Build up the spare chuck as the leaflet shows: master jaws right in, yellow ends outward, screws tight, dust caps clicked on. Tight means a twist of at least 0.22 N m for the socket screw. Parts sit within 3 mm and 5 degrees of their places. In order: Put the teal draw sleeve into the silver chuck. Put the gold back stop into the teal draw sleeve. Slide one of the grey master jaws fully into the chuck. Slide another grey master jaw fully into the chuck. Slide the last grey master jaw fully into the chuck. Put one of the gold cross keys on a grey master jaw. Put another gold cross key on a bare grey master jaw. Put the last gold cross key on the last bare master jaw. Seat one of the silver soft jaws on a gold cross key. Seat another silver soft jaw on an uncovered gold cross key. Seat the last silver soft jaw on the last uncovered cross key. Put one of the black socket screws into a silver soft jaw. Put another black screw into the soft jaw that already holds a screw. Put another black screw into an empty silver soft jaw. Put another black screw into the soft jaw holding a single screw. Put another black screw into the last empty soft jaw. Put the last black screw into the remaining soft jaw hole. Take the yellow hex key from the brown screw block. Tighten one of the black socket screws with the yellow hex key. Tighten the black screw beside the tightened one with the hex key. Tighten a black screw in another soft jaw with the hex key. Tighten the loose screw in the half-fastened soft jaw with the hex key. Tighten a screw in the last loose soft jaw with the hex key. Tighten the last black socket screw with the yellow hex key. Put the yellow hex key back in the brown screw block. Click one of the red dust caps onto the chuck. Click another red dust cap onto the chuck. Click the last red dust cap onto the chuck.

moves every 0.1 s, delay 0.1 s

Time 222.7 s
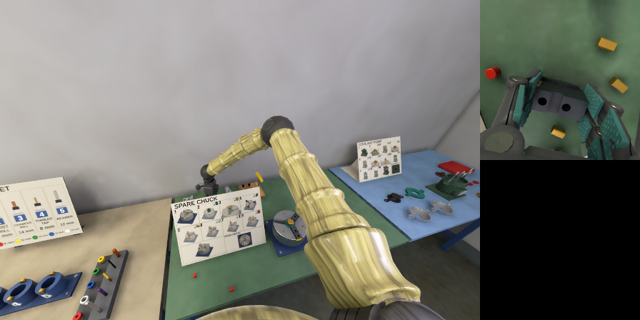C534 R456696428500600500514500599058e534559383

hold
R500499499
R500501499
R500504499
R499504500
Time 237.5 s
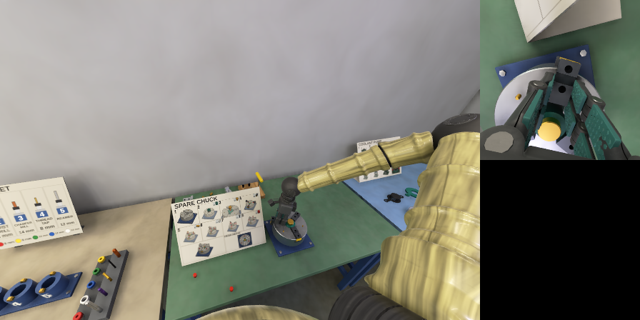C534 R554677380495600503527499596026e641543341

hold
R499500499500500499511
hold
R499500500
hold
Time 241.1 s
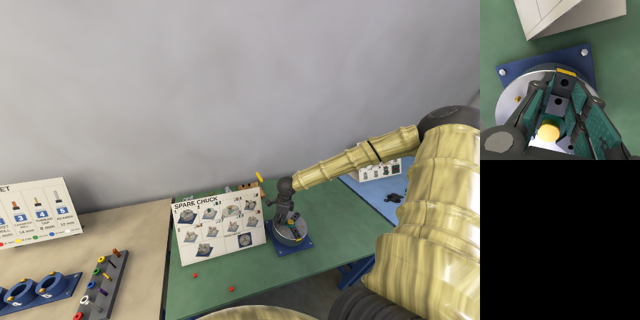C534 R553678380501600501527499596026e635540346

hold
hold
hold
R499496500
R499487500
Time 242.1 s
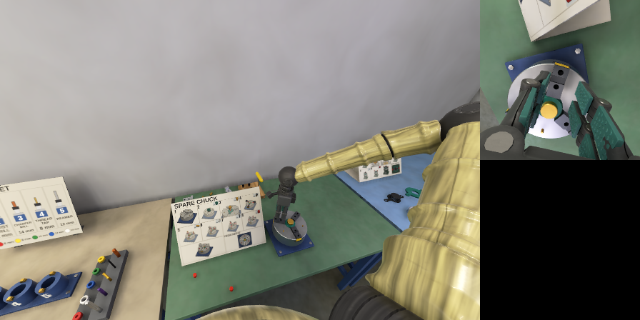C534 R552663382500600501527499596038e639535339

R489481556
R485494560500502500500
R475499557500508500500
R464500549500516500500
R451500536501522500500
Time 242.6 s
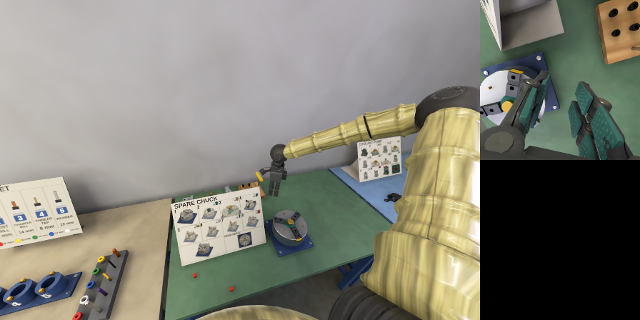C534 R545653410501600500532500595038e624529349

R442500524501527500500
R437499515501531500500
R437500512501533500500
R436500511501535500500
R436501511501537500500
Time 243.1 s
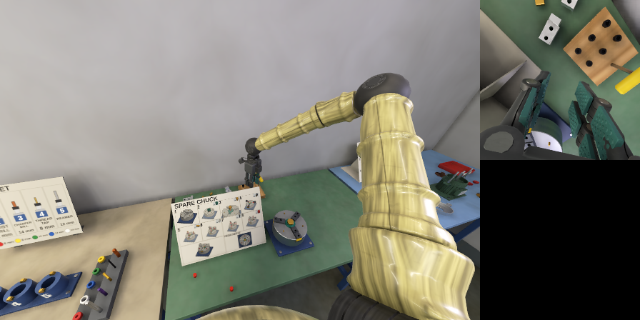C534 R515653423501600499574500567038e592524366

R436503511501537500500
R440509510501536500500
R449525509501534500500e437510512
R461542507501532501500e444519512
R478555504501529501500
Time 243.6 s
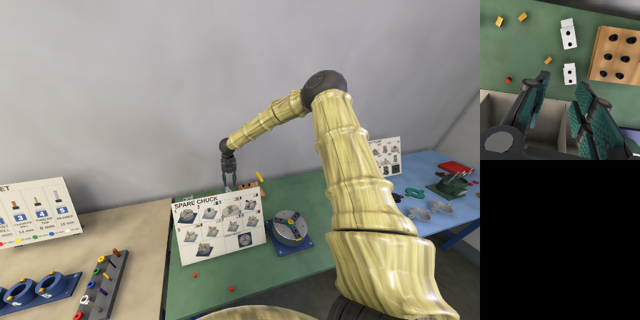C534 R483658429501600499600499507038e557524374

R493558501501525500500
R500551499501519500500
R501541499501513500500
R501530499
R500519499501502501500
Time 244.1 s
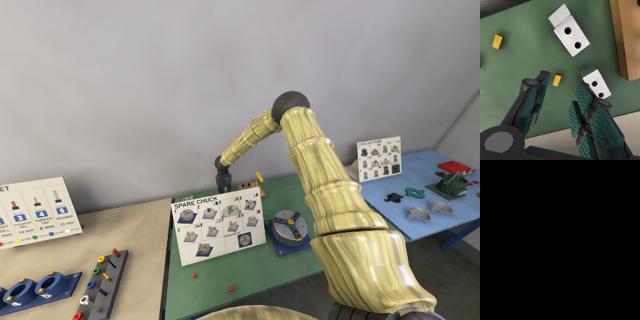C534 R477685430501600499594499467038e540539379

R501509499
hold
hold
hold
R496509499500500500497
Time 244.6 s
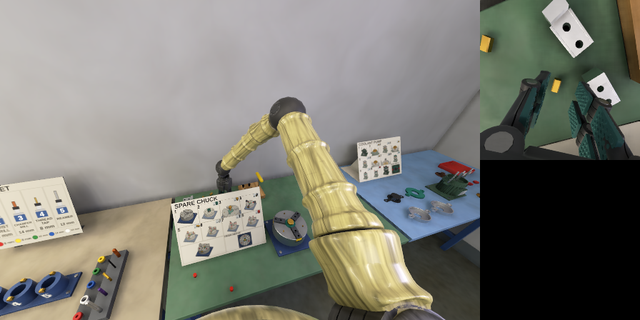C534 R477690430500600500594500465038e539543380

R494519498
R495523498
R498519500e490512502
R500511499e493507501
R500503499
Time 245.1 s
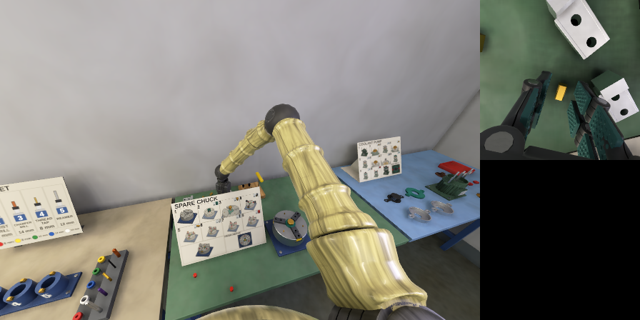C534 R476699430500600500594500465035e536549381

hold
hold
R500500500500500500465
hold
hold
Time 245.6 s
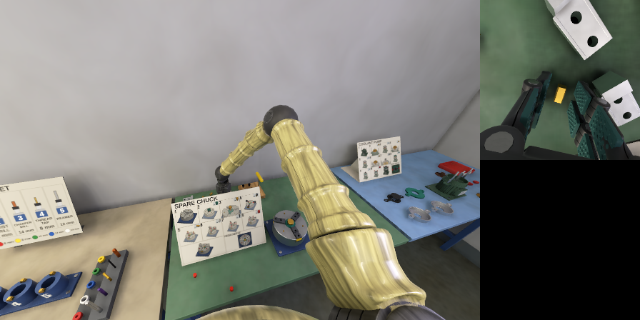C534 R476699430500600500594500465034e535549381

hold
hold
R499499499
R499496499
R500488500
R501478500
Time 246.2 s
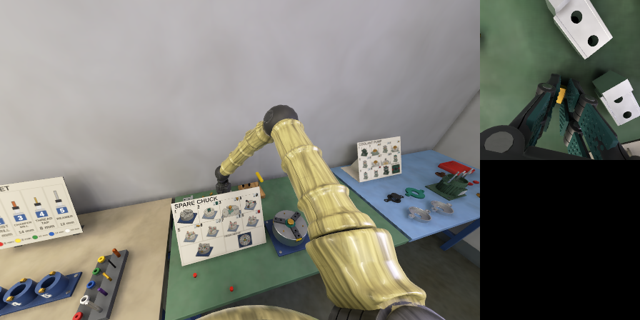C534 R476699430500600500594500465011e535549381

R502463499
R505450499
R512441498500499499500
R520440496e528456485
R532444494499499499500e536457483
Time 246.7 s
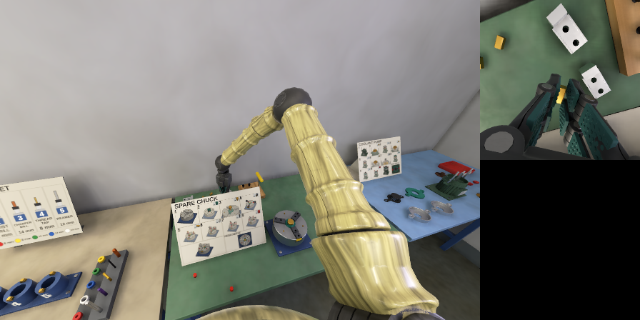C534 R478678429500600501594501465011e543533377

R542452493e544463482
R552464491499499500500e550471482
R559476490499498500500
R563487489
R564495487499499499500
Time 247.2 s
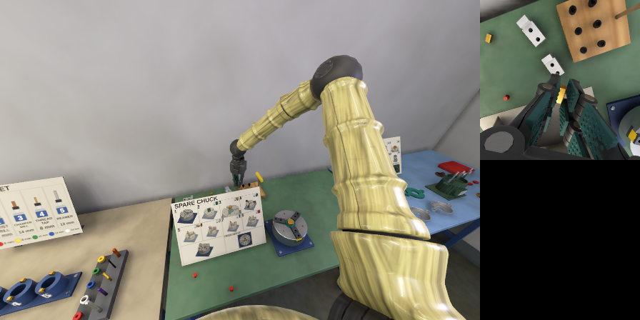C534 R502655425500600501595501467011e567514367

R564499484500498499500
R563499480500498499500
R560499472e543488476
R554500464500499499500
R541500453500498499500
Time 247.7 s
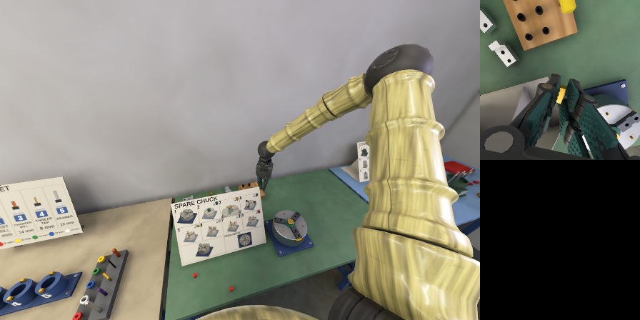C534 R536654415500600501595501470011e594509356

R529501443
R517508440
R509518443499499499500
R504529458
R502535476
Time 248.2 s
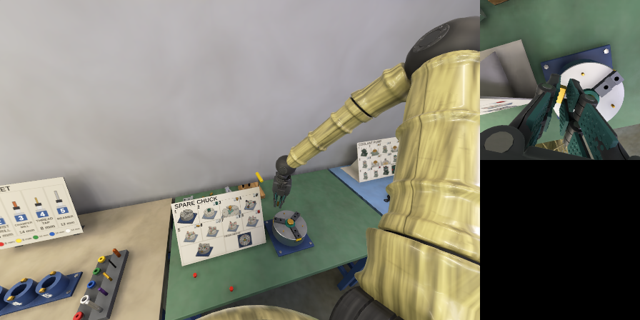C534 R550656390500600502596501472011e601500346

R502531490
R501522497e481509516
R500510498e489504508
R499502498
hold
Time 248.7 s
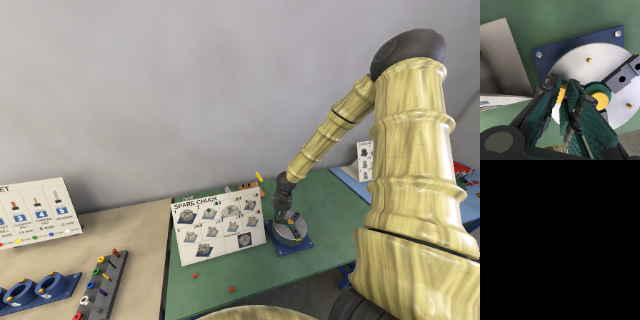C534 R551672380500600500596500472011e591504354

hold
hold
hold
R500500500
R499501499500499500500
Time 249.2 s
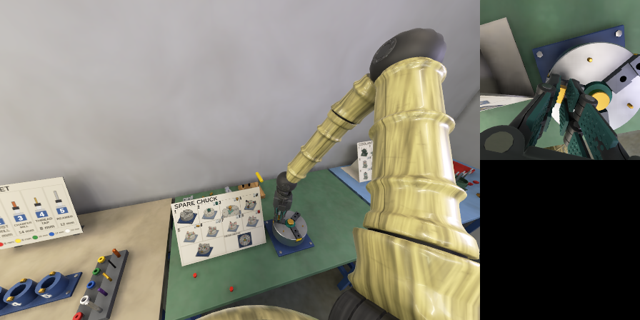C534 R551671380500600501596500472011e591503354

R499503499499498500500
R500504500
R500504500
R499504499
R499505499
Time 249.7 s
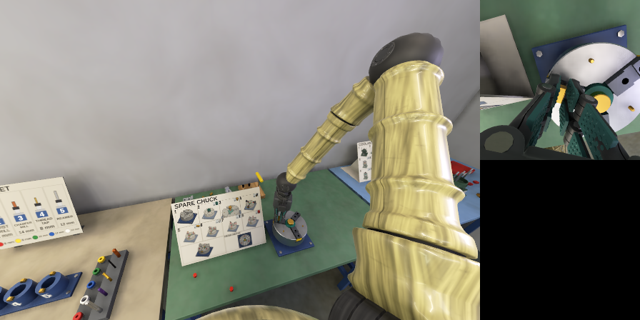C534 R551673380500600500597500474011e591505355

R499505500
R500504500
hold
R500500500
hold
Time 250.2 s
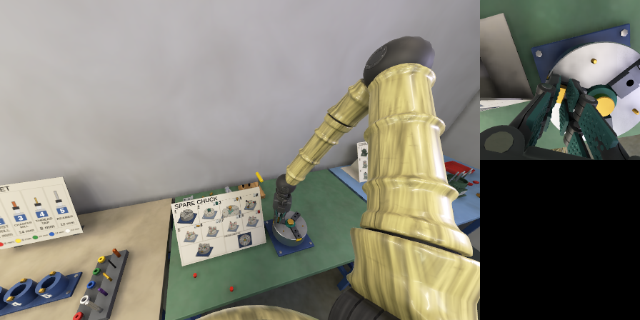C534 R551675380500600500597500474011e590506356

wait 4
R499500500500500500525
hold
hold
hold
R500498500
